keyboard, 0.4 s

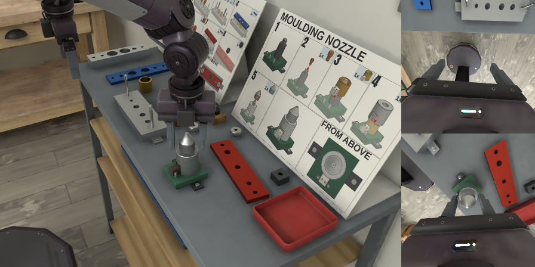R -24 521 653, -1 100 2, 100 1 -3, 52. L -314 447 871, 0 100 0, 43 0 -90, 110. Base. Camera 611, 1 60 80, 100 -1 0

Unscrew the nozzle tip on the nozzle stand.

R> x6
